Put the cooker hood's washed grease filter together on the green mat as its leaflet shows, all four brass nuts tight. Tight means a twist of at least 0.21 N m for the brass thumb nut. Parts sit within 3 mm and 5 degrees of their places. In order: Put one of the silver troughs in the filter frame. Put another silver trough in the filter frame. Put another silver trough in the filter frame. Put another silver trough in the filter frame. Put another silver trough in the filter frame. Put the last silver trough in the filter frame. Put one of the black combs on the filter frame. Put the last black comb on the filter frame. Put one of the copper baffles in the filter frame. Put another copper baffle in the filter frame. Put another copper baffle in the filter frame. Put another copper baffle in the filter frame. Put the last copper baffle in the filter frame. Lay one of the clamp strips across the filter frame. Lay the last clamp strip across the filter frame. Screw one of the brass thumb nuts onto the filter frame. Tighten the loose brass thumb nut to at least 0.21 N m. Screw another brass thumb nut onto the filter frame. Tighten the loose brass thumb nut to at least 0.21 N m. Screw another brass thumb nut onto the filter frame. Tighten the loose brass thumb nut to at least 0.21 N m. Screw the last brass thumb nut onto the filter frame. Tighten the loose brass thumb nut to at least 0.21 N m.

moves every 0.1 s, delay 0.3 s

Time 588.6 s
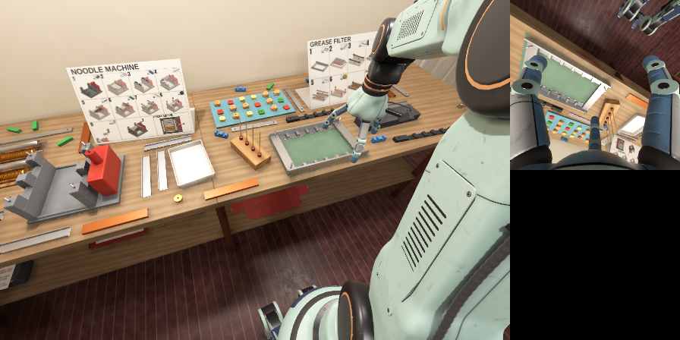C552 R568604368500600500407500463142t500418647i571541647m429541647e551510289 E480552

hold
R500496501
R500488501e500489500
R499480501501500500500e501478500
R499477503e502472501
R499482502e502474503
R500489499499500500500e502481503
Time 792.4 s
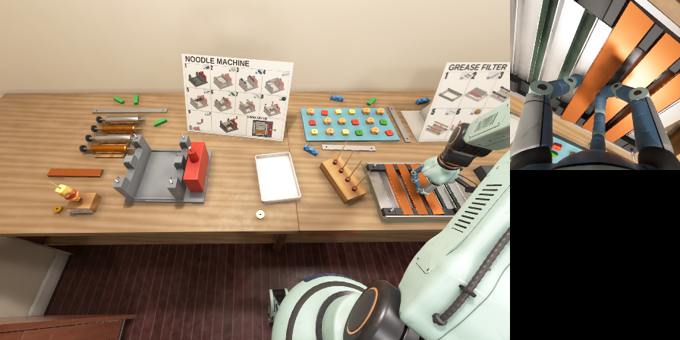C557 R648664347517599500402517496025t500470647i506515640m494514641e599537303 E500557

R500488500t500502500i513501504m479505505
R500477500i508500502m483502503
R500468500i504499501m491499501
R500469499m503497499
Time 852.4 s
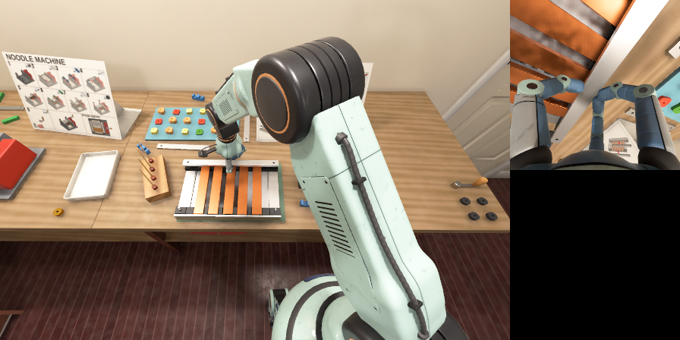C557 R477660366499600505498495600017t500475632i506510629m493510629e516540309 E500557

R499502500
R499501499
R499501498
R500501498
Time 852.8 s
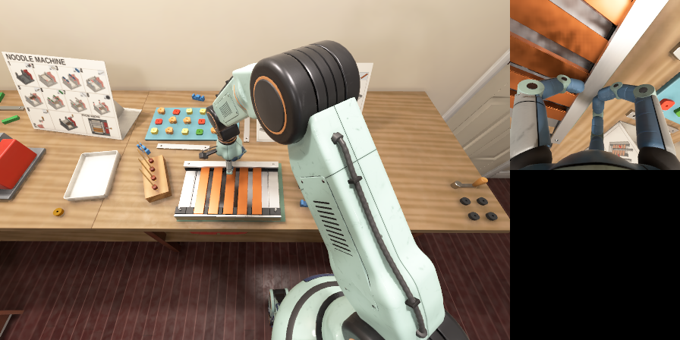C557 R477662366499600505498495600017t500475632i506510629m493510629e515541310 E500557

R501502499
R501502500
R500503500
hold
hold
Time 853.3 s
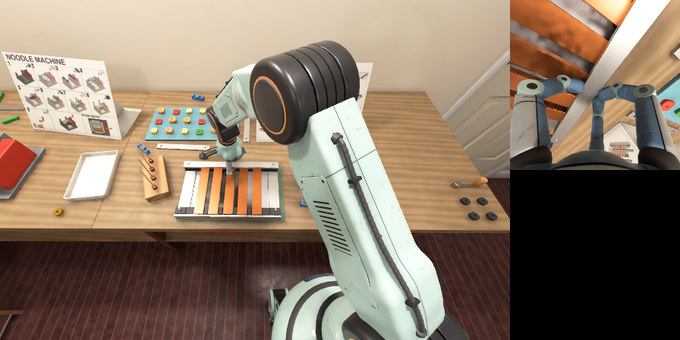C557 R477663366498600506498494600017t500475632i506510629m493510629e515541310 E500557

R500502501
R500501502
R499501501
R498501499
R499501497
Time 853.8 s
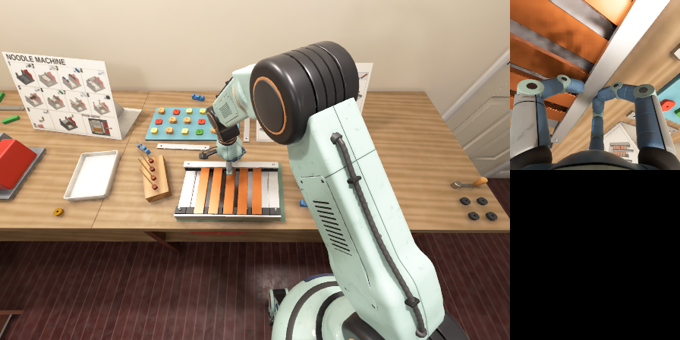C557 R477663366498600505498495600017t500475632i506510629m493510629e515542311 E500557

R500502497
R501502499
R502502500
R501503500
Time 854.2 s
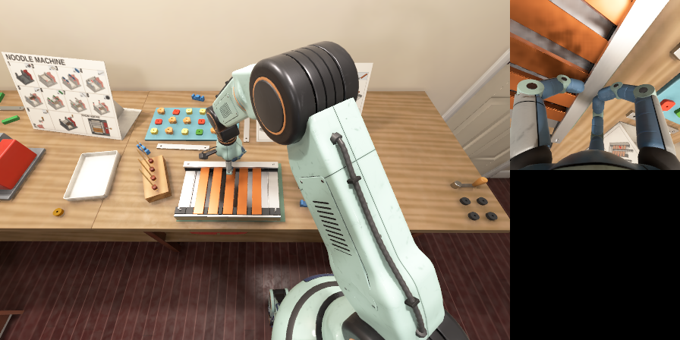C557 R477663366498600505498495600017t500475632i506510629m493510629e515542310 E500557

R500503500
R499500500
hold
hold
